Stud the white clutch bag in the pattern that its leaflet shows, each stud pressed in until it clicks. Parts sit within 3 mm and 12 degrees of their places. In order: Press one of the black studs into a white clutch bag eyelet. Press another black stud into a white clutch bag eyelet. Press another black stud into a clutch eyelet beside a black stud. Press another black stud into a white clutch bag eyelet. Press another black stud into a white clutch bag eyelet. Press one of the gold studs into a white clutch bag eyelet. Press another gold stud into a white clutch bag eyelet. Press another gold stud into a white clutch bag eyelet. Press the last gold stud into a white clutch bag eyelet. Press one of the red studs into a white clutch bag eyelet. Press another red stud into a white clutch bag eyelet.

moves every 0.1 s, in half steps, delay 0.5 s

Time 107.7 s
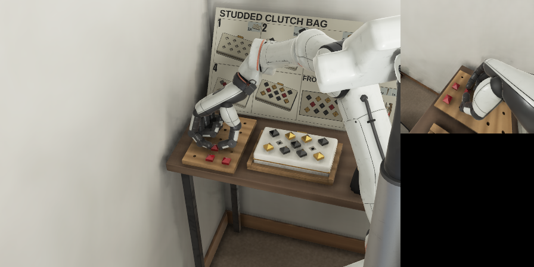C540 R486753532492594466403500524004t524546654i526582656m509562601r486557590l470556581e559645465

R502480499500506500500m500500496r500501496l500501497
R505474496500512500500m500500496r499501496l500501497
R513460495500522500500
R528446493501532502500m500501497r499502498l499501498
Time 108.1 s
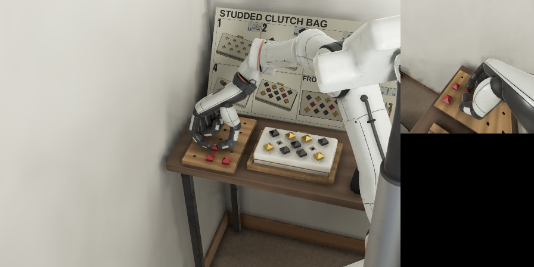C540 R486753532492594466403500524004t524547655i526582657m509562596r486558586l471557577e559645465

R555446490501536502500
R582456484500536500500
R598474482499534498500
R600488482499534498500
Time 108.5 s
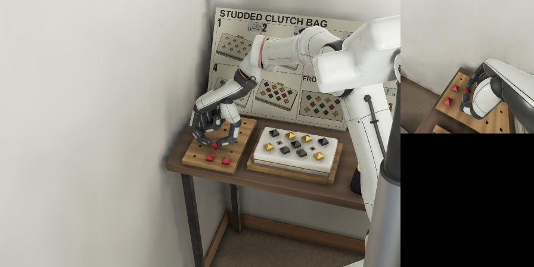C540 R486748532490594466405500530004t524547655i526582657m510562591r486559581l470558573e560643462

R599498484499534498500
R596502483499534498500
R583504483499534498500
R569504484500534497500
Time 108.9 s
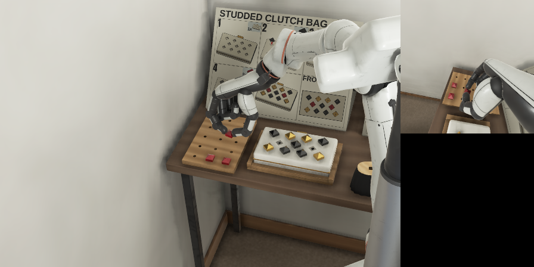C540 R499738531480594471416499554005t524547655i526582657m510563589r485560580l468559572e568632449

R547506489500528497500
R529508492500520497500
R515510496500510497500
R504508499
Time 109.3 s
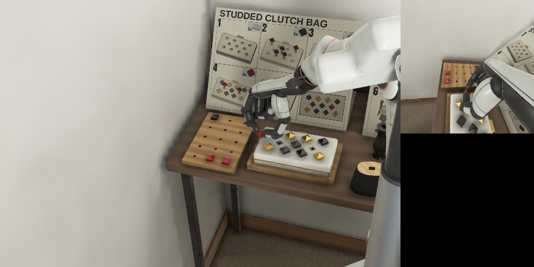C540 R522738529471593478436499577005t524547655i526582657m510563589r485560580l468559572e577625432

R500506500
hold
R502500499499500498500
hold
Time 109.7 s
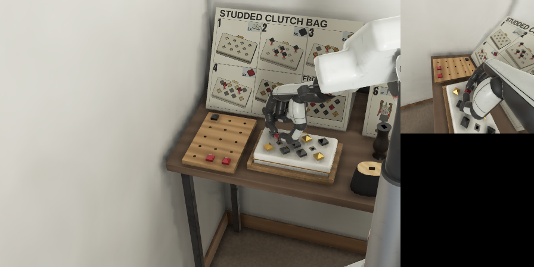C540 R529739528468593483450499586005t524547655i526582657m510563589r485560580l468559572e578624425

hold
hold
R499500498
R499502498500502500500
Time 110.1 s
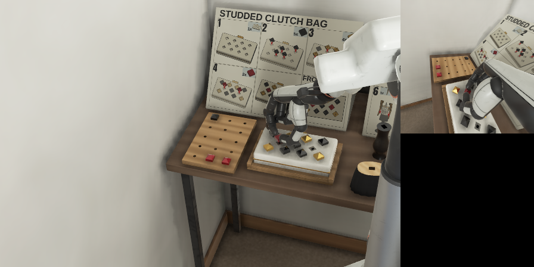C540 R529741528469594483450499587005t524547655i526582657m510563589r485560580l468559572e578624425

R500506497
R500508497
R502510499
R502510499
R502510499m500501500r500501499
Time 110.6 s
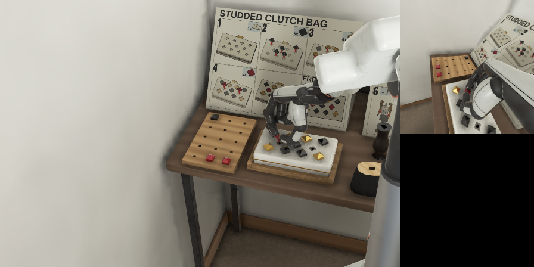C540 R529741528470594483450500587005t524547655i526582657m510563589r485560580l468559572e578624426

R502514499
R502498499
hold
hold
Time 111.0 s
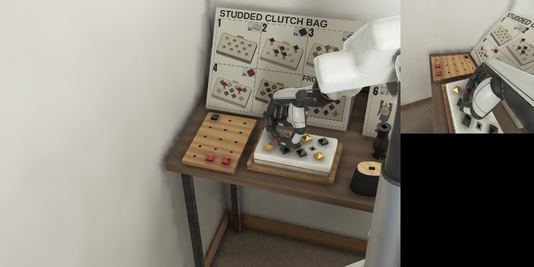C540 R529743528469594483451500587005t524546655i526582657m510563589r485560580l468559572e578624427

hold
hold
hold
Rt500504499i500497499
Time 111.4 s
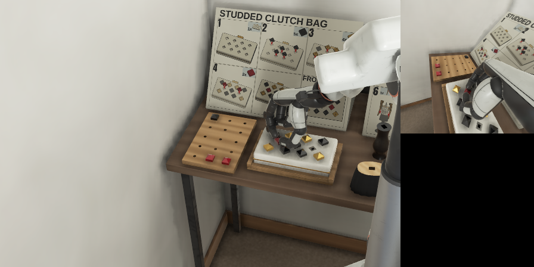C540 R529743528469594483451499587005t525546655i526581657m510564589r486561579l468559572e578624426

R500498497t500501500i500499500
Rt500499500i500501500
R502496499t500498500i500502500
R502494499t500497500i500503500
R502490496t500497500i499504500m500500501r500500501l500500501
R503490495t500506500i500496500m499498517r500496515l502496513
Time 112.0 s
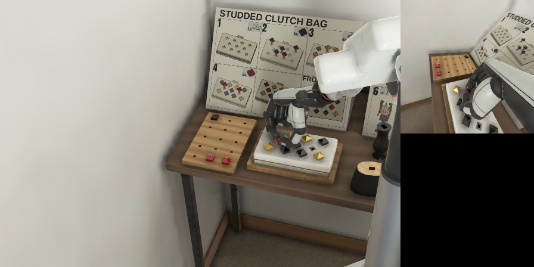C540 R529743528469594483451500587005t524546655i526582657m510564589r486561579l468559572e578624426

Rt500508500
R502496499
Rt500505499r500500503
Rt500500499i500498499m500500501r500501500
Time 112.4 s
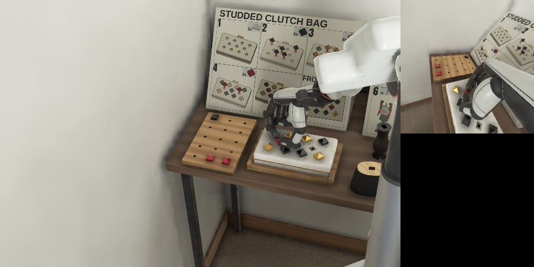C540 R529742528469594483451500587009t524544655i526584657m510564589r486561579l468559572e578624426

R499500498t500502498i501495498m500500497r500501497l500501497
R499502498t500499500i500499499m500500501r500500499l500501500
R500506497t500501500i500498499m500501500l500500499
R502510499t500501501i500502501m500500502r500499502l500499502
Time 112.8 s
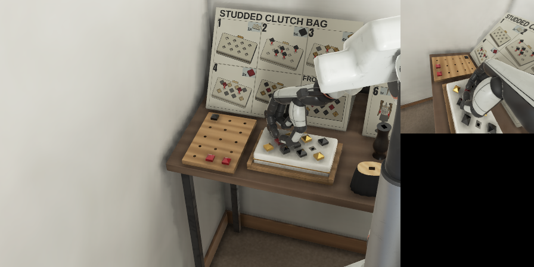C540 R530741528470594483451500587000t524551655i526581657m509562605r486557594l470555585e578624425

R502510499r500500501
R502508499
Ri499502502
hold
hold
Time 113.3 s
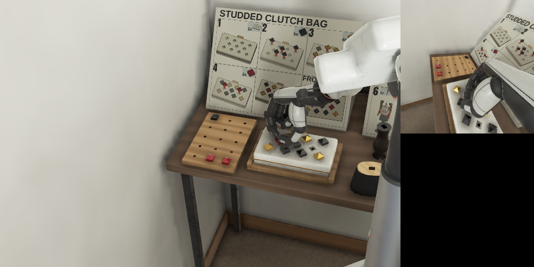C540 R530742528469594483451500587000t524553654i526579656m509561605r486557593l470556584e578624425

R499494498500498500500t500494500i498509502
R493484498500496500500t500487502i497516502
R468482497500492500500t500489500i498513500
R439486494500488500500t500494500i500504499
R418494493500484500500t500500499
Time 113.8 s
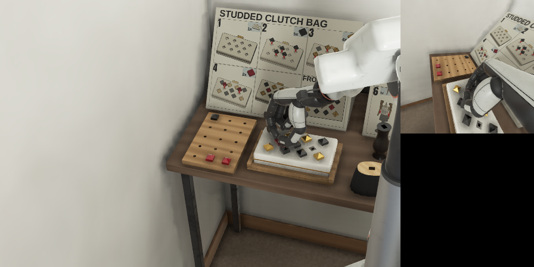C540 R530742528469594483451500587000t525553654i526579655m509561605r486557594l470555585e578624426

R411496493501484502500i500497500
R407500494500486503500
R407500494500486503500i500499500
R408504493500486503500
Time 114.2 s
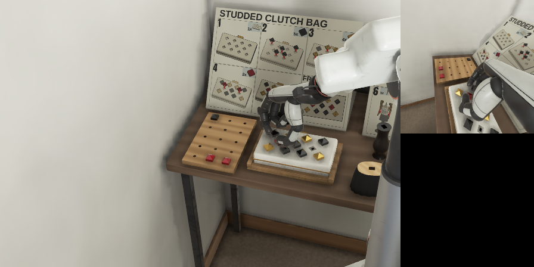C540 R523739527471594481446500584014t524542655i524593657m509561605r486557594l470555585e577624426

R407508491501486502500
R423518492501486502500
R441524493501486504500
R466526496501488504500
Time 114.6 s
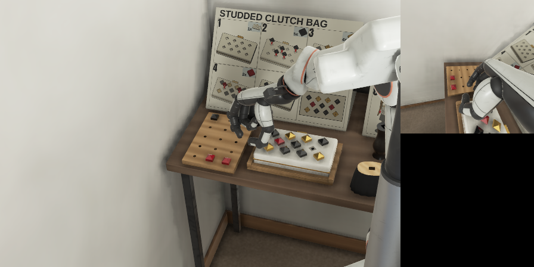C540 R503740525473594477436501577012t524543655i524591657m509561605r486557594l470555585e573625431

R486524498502492503500
R498518501
R503510500
R503504500
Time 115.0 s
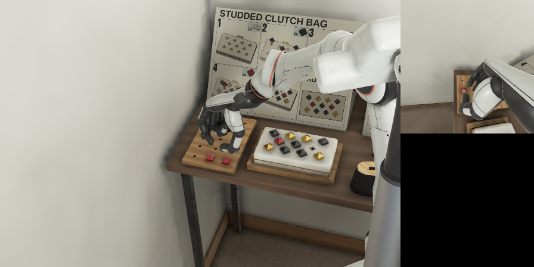C540 R486744523476594474428501569011t524543655i525591657m509561605r486557594l470555585e566628439

hold
hold
hold
R498508507
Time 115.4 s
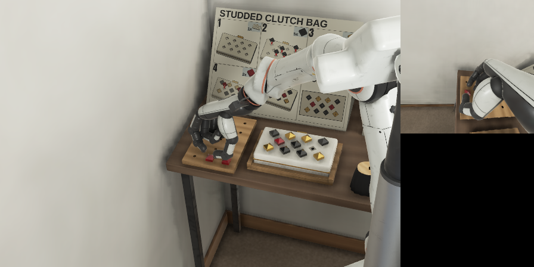C540 R483748523476594474425500567011t524543655i525591657m509561605r486557594l470555585e565630442

R494520512500498500500
R495522509
R500516503
R502508499
R502504499
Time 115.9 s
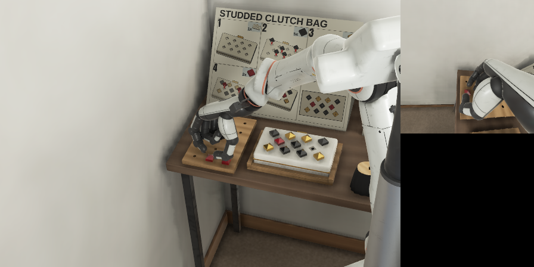C540 R483748523476594474426499567012t524543655i525591657m509561605r486557594l470555585e565630442

hold
hold
Rt500502500i500497500
Rt500504500i501495500
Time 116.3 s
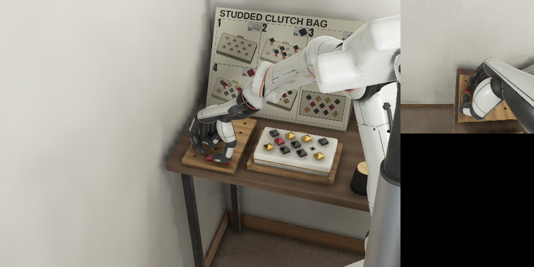C540 R482753525476593473425500566012t524543655i525591657m509561605r486557594l470555585e563632446

Ri501495500
Rt500503500i501495500
Rt500502500i500495500
Rt500503500i500495500
Rt500499499i500499499
Rt500501498i501497498m500500499r500500499l501501498
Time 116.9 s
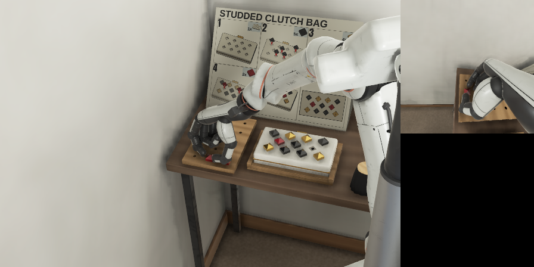C540 R482753525476594474425500566008t525546655i525588657m509561605r486557594l470555585e563632446

Rt500504498i501495497m500500495r500500496l501501496
Rt500506498i501493497
Rm500500495r500500496l501501496
R502494499t500504499i500496499m500500495r500500496l501501496
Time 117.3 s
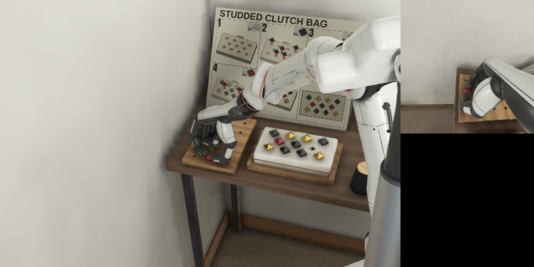C540 R482753525476594474425499566004t525547655i525584658m509561605r486557594l470555585e563632446

R502488499t500503499i500497499r500500496
R502480499500496500500m500500496r500501496l500500497
R502472499500488500500m500501497l499501498
R507456499498478501500r500502498
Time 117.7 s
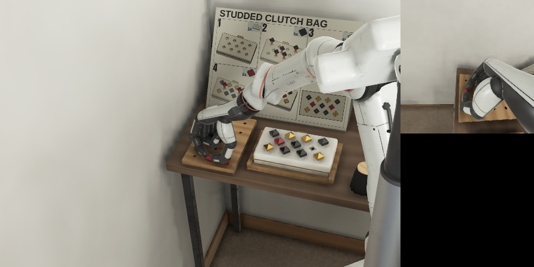C540 R482753525476594474425499566004t525547654i526583656m509561601r486557590l470556581e563632446

R517442499498470501500m500501500
R548440496500466500500t500504498m500501500r500502499
R578450492499464498500i501496498m500501498r499501498l501500499
R599468491497464500500t500505498i501495498m500501497r499501497l500501498
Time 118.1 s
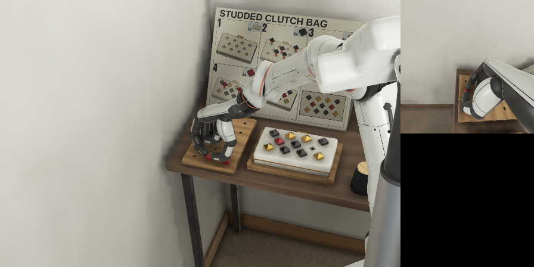C540 R482750525477594473423500564004t525547655i525582657m509562595r486557585l470557577e563632445

R605486489497464500500i501495497m500500497r499501497l500501497
R610496488497462500500t500506498i501494497m500500497r500501497
R611498489496462498500r500501498
R609500491496464498500t500507497
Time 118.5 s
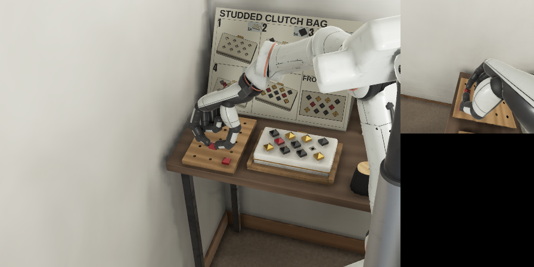C540 R489739523483594470411499546004t525547654i525583657m509563594r486559584l469558576e567631445

R607500487496464498500r500501499l500501499
R607500487495462497500
R605502489495462497500
R588506492498464497500
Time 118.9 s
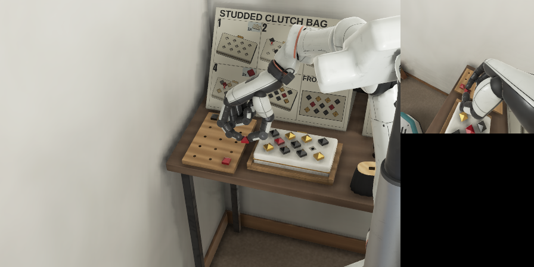C540 R509736520490594467403498524005t525547655i526582657m509563591r485560581l469559573e571631447

R566508494498464497500
R543512494496468495500
R526516495496476495500
R509514495498486497500
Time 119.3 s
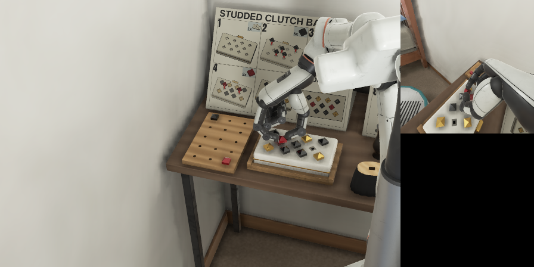C540 R536736516501594466400499494005t524547655i526582657m509564589r486561579l468560572e578634453

R502508496t501506498
R500504497t501504498i501496498l501499500
R500502497t500504499i500497499m500500502r500499502l501499502
Rm500499504r500499503l501498503
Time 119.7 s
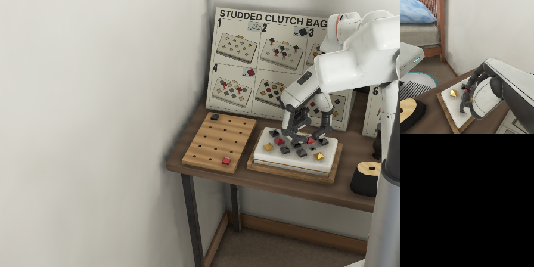C540 R550739514509594467404499471004t524547655i526582657m509564589r486561579l468560572e579637457

Rr500499504
Rm500499503l501499502
hold
R502500499
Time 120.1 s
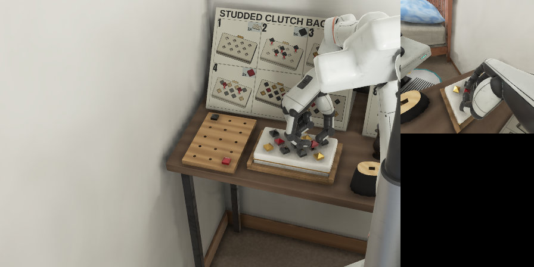C540 R551740513512593466405500467005t525547655i526582657m509564589r486561579l468560572e578637458

hold
R503502500
R500506500
R499508498
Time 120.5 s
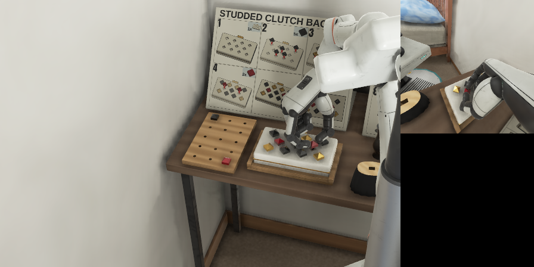C540 R551741513512593466405500467004t524548655i525583657m509562594r486560584l469558576e578637458

R500508497
R502508499
R502510499
R502498499t501505497i501496498
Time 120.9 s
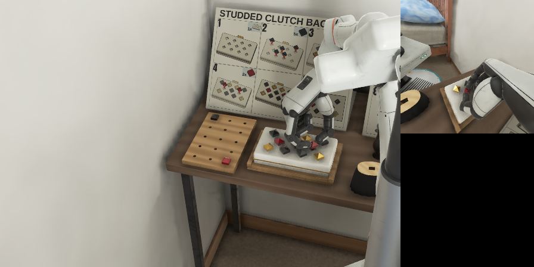C540 R551741513512593466405500467004t524548655i525583657m509562594r486560584l469558576e578637459

Ri501495498m500501499r500500498l501501499
Rm500501497l500501498
Rt500505498r500501497
hold
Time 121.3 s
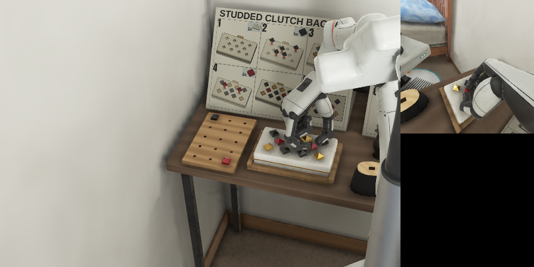C540 R551743513511593466405500468004t525547655i525582657m509562594r486560584l469558576e578638460

hold
Rt500504498i500496498m500500499l500500499
Rt500502499i500498499l501500500
R500498497500498500500t500499500i500501500m500500501l500500501
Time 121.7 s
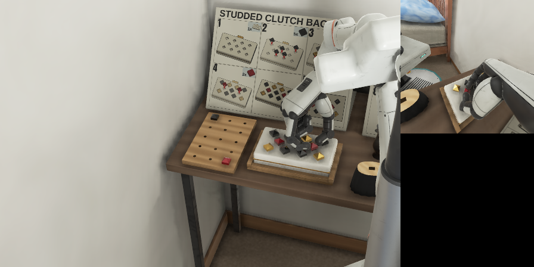C540 R551743513512593466405500467004t525547655i526582657m509563592r486560582l469559574e578638459

R500496497m500500501l500500501
Rt500498500i500502500
R503492498t500496500i499505500m500500501r500499502l501499501
R506490498t500499500m500499507l500500503
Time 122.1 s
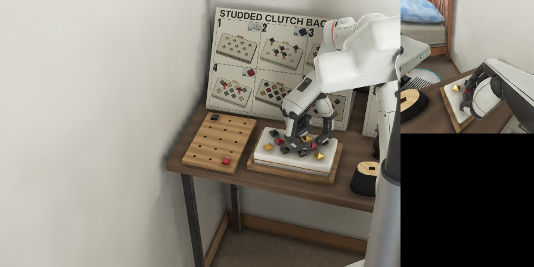C540 R551743513512593466405500467004t525547655i525583657m509563590r486561581l469559573e578638459

R504490499t500507500i501495500m499499514r500497513l502497511
R502494499t500507500i501495500
R502496499t500506500i501494500l501498507
Rt500503500i500497500m500500502
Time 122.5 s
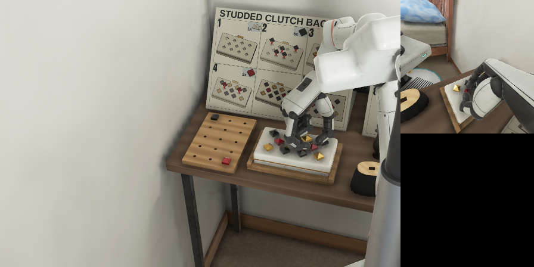C540 R551742513512593466406500467007t524545655i525585657m509563592r486560581l468558574e578638459

hold
R500500497t500499499i500498499r500500499l500500499
R500502497t500502498i500495497m500500497r500500497l501501497
R500506497t500499500i500499499m500501500r499500500l501500500
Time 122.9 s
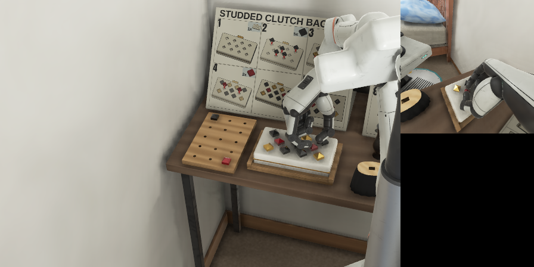C540 R552741513512593466406500467000t525551655i526582657m508562605r486557594l470555585e578638459

R499510498t500502500i500498499m500500499r500500499l501500500
R499510498t500503499i500497499m500500497r500501497l500500497
R502506499t500503499i500498500m500500495r500500496
Rr500500496
Rm500500496r500501496l500501497
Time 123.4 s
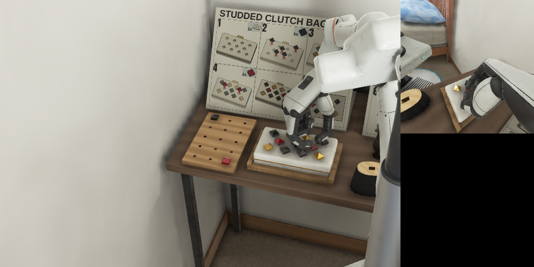C540 R552741513512593466406500467000t524553654i526578656m509561604r486557592l470556583e578638459

Rm500501496
R502500499t500502499m500500498r500500499
R502490499t500501500i500499500m500500502r500499502l500499501
R502474499t500499500i500501500l500499502
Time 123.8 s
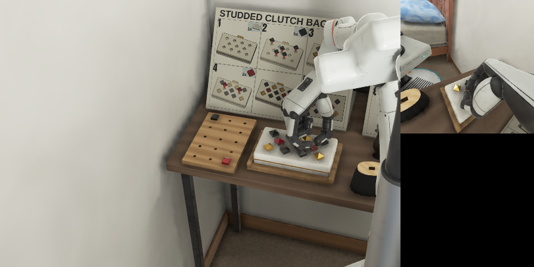C540 R552742513512593466406500467000t525553654i526578655m509562600r486557589l470556580e578638459

R502452496t500495501i499505500m500500503r500500503l500500502
R504434489i499505501m500500503r500500503l500500502
R506420478t500491501i499510501m500500503r500500503l501500502
R509414465t500497500i499504501m500500503r500500503l501499503
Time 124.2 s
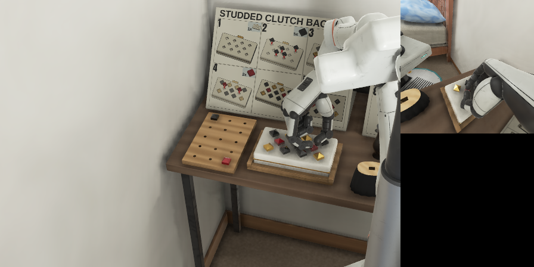C540 R552742513512593466406500467000t525554654i526578655m509562596r486558586l470557578e578638459

R512416450t500493500i499508500m500500503r500500503l500500502
R516426442t500498500i500502500m500500503l500500502
R517442441t499493500i499507500
R515460445t499489501i499510500l501500501
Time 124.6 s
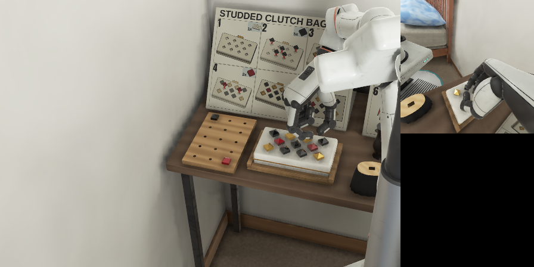C540 R552728511512594467406500467003t524548654i526583656m509562601r486557591l469556581e579634453

R511476459t496485508i497515507
R506490475t496485515i497517517
R503496488t498486519i498513519m500500501
Rt501483514i499516513
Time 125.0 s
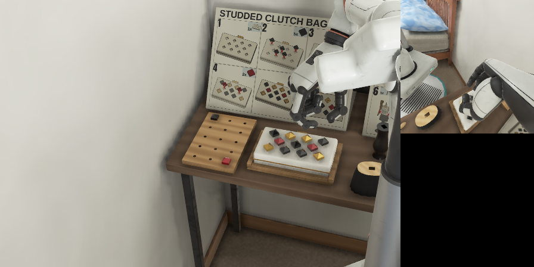C540 R555713500512594468406500467012t524543654i525590656m509562604r486557593l469556584e580627438

Rt501483507i500514505
R500500500t501483502i500518502
Rt502483500i500518500
Rt503481500i500518500
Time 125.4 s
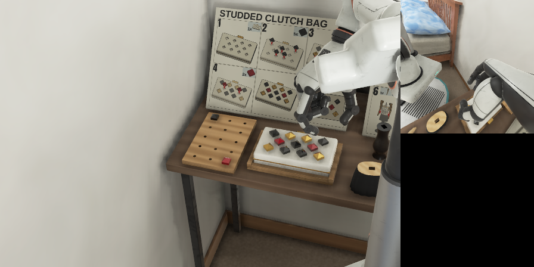C540 R557710494512594467406500467041t520524669i521611673m509562605r486557594l470556584e580625432

Rt500482499i501516498
Rt498489498
hold
Ri500501500
